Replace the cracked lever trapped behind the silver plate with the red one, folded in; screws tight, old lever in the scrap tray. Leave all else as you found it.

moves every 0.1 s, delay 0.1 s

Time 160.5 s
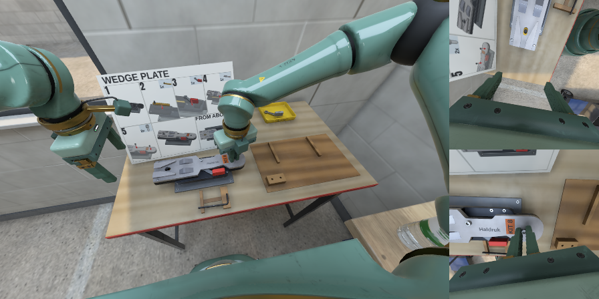C552 R504600322500600499598500522009e568511316 L429577304500600501519501402088e370524261 E490552

R501499500500560500500
R501499500500560500500
R501499500501560500500e504502500
R501499500501560500500
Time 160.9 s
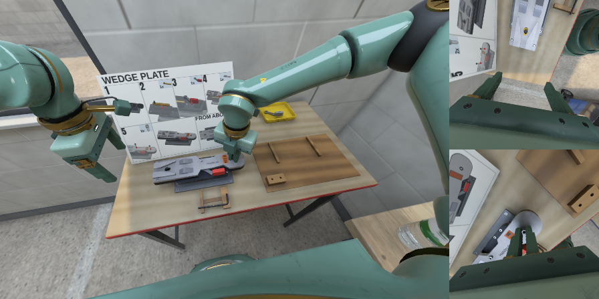C552 R505600322500600499578500437009e569514316 L429577304500600501519501402088e370524261 E490552

R501499500501559500500
R501499500500559500500
R501499500500560500500
R500499500500560500500
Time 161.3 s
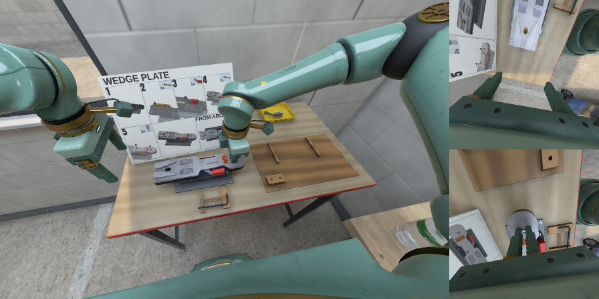C552 R504601322500600500500500400009e571518317 L429578304500600501519501402088e370525261 E490552

R500499500501560500500
R501499500501560500500
R501499500500560500500e502507501
R501500500500559500500
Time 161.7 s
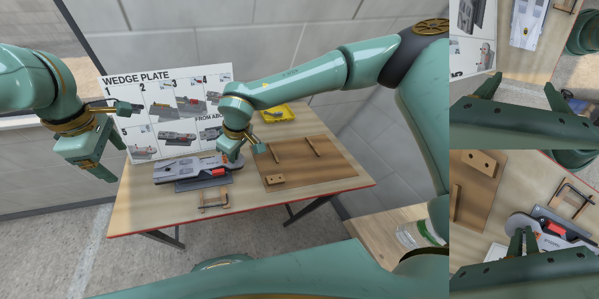C552 R504601321500600501421500438009e573522318 L429578304500600501519501402088e370525261 E490552

R501500500500559500500
R501500500500560500500
R501500500500560500500
R500499500500560500500
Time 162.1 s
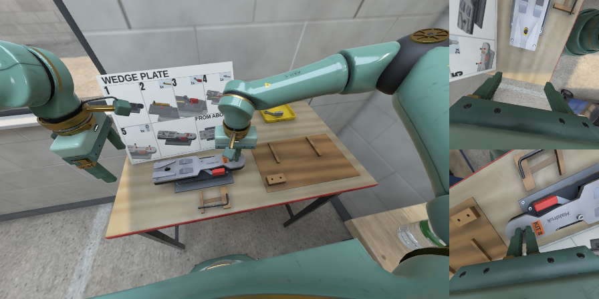C552 R503600321500600500403500523009e574526318 L429577304500600501519502402088e370524261 E490552

R500499500500560500500
R500499500500559500500
R501500500500559500500e501509500
R501500500500560500500
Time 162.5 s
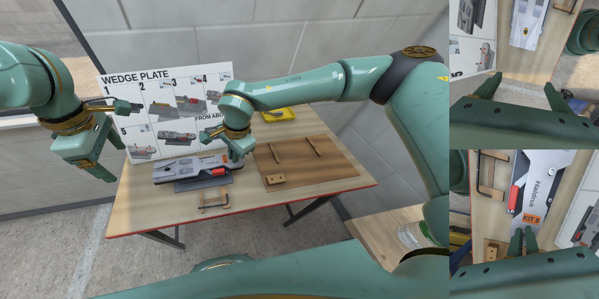C552 R503600322501600500457500590009e575531318 L429577304500600501519501402088e370524261 E490552

R501500500500556500500
R501500500500535500500
hold
hold
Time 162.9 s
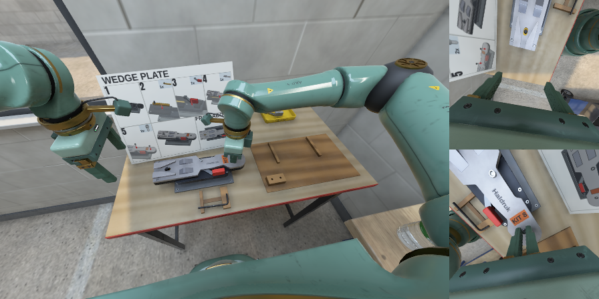C552 R504600322500600500521500598009e576534318 L429577304500600501519501402088e370525261 E490552

hold
R501500500500500500514
R501500500500500500513
hold
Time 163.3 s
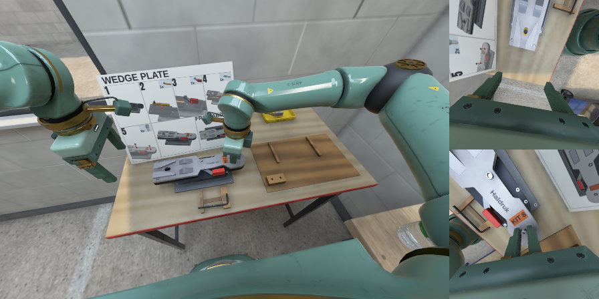C552 R504600322500600500521500598022e576534317 L429577304500600501519501402088e370524261 E490552

hold
R500496499
R499491499500499500500
R500486499500491500508 L502500499
R502483498500478500500 L504500498
